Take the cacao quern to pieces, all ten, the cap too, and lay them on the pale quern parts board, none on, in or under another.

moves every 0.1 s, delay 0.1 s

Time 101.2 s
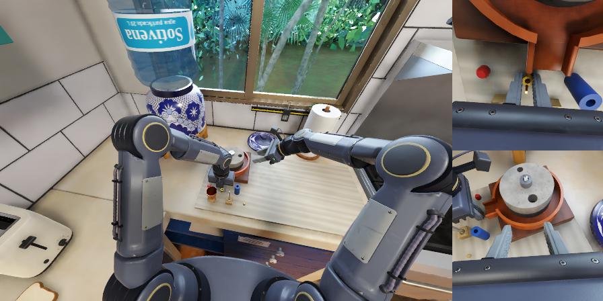C545 R532639377437571532545500589050e580556292 L493673353501600500598499480027e453558316

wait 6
L499500499
hold
hold
hold
R497498501499499498500 L500491499
R494498503498499495500 L500481499
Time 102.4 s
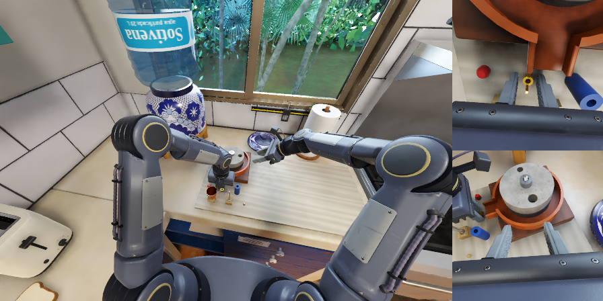C545 R532639377438572531545500589050e579556293 L492672353500600500598500480028e452558315

R489497504497498492500 L500470499501500500500
R486497505496497489497 L500463499
R484496506495497488500 L501456499500500501500
R484495506495497488500 L500456499
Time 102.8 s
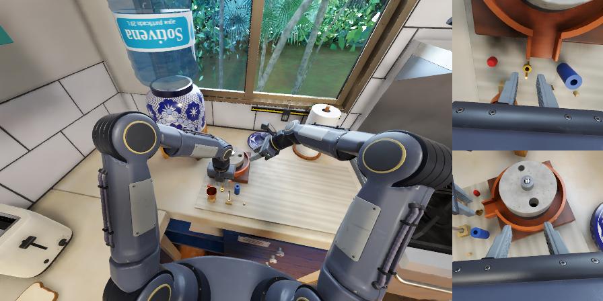C545 R527638379448582524541500591050e570555296 L493657353500600501598500480028e449552308

R483494507495497487500 L497461500500503501500
R484495507495496486500 L493471501500507500506
R484496508495496487500 L490483505500511500500
R484497509495497487500 L488490508500514500510
